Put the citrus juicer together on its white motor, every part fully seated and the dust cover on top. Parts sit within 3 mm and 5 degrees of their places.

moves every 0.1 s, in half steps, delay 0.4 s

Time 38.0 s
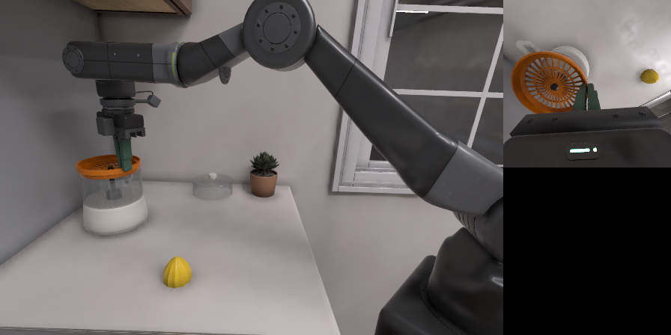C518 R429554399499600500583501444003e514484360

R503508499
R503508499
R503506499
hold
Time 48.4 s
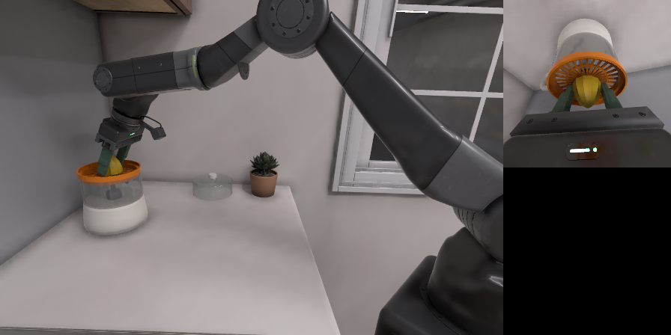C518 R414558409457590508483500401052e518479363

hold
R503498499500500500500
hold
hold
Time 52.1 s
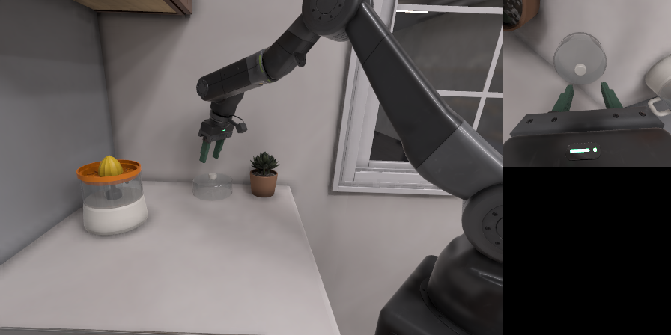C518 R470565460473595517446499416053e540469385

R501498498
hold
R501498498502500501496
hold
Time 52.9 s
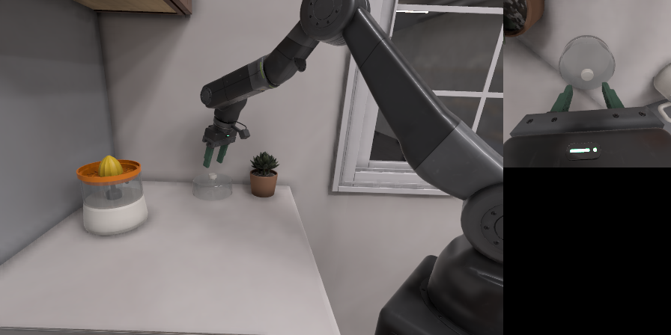C518 R472568462473595518445500417056e540470387

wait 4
R499516497
R498534499
R499542497
R502540497500500500500
R502532497
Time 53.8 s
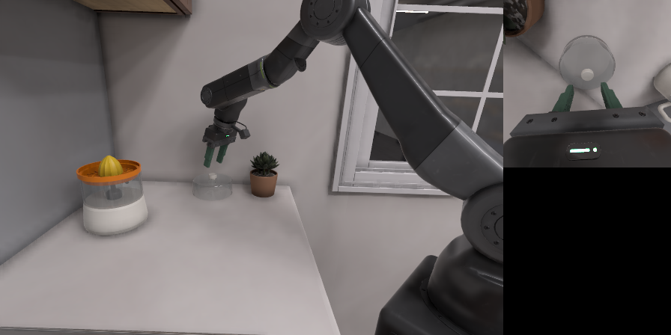C518 R472568462473595518445500417052e540470387

R500522500
hold
R503502499
R503498499500500500460
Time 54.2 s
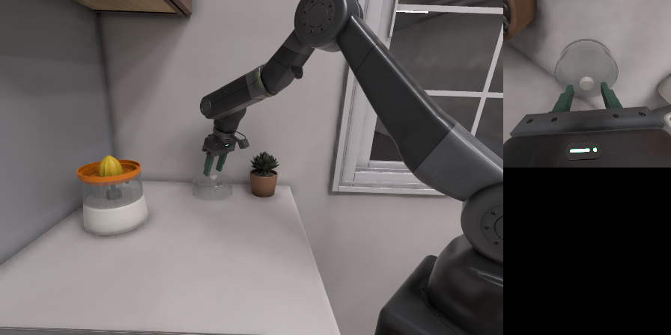C518 R471577461473595518445500417052e537474389

R503498499500500500460
R501498498500500500460
R501498498500500500462
hold
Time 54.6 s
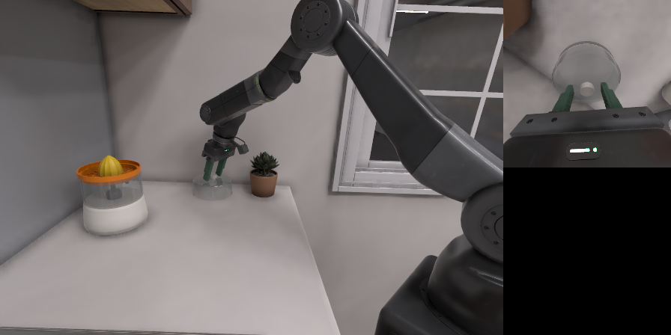C518 R471580461473595518445500417052e536475390

hold
R503494499
R503472499
R500444500
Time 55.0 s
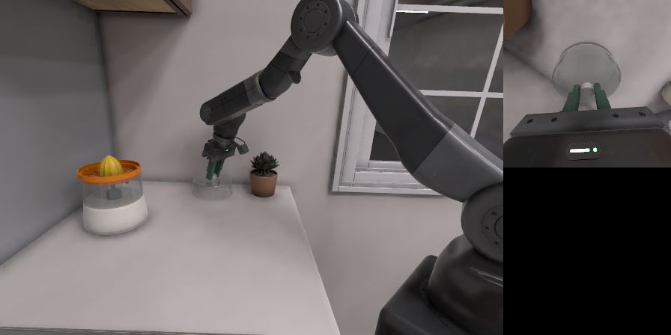C518 R471580461474595517445500417027e536475390

R498418499
R498402499
R499396497
R496396492
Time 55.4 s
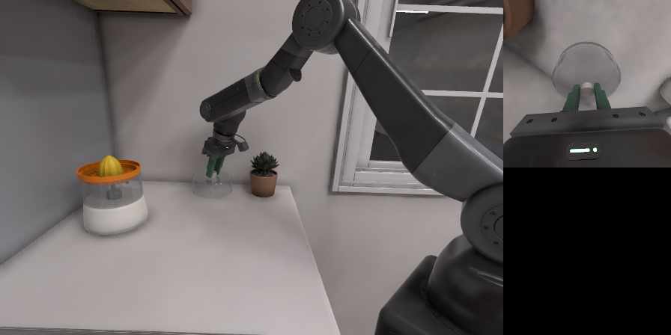C518 R471576462474595517445500417027e537474389

R480404479500498500500
R462414464500494500500
R445432445500492500500
R436448434500492500500
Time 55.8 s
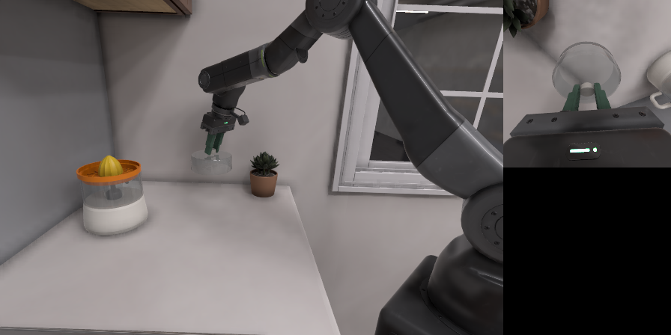C518 R471556461474595517445500417027e542467385

R432464429500490500500
R431476431500490500500
R428482431500490500500
R424484431499490502500
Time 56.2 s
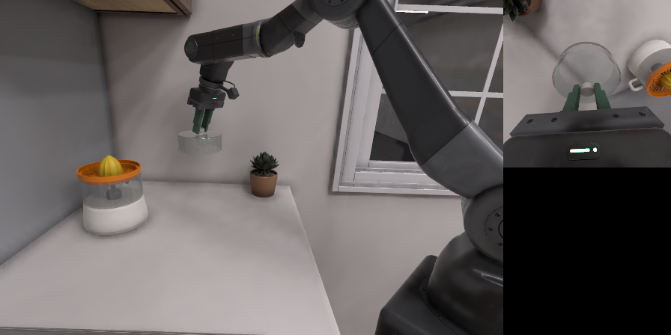C518 R461539452473595516449500414027e542464379

R422484429499490502500
R424482428500490500500
R425482429500490500500
R427482430501488503500
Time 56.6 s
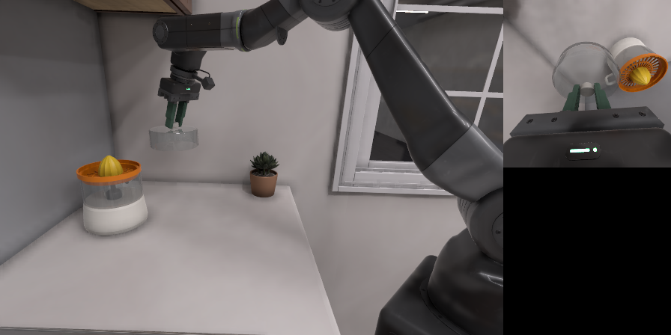C518 R445534437473595514455501411027e535466373

R430486432501490503500
R435496436499490502500
R454522454
R477544477500496500500
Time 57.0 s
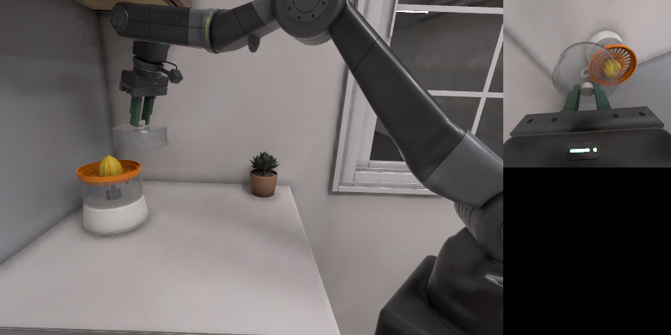C518 R428530421472595512462500407027e525473367

R493544493
R498534499
R503522499
R506512499
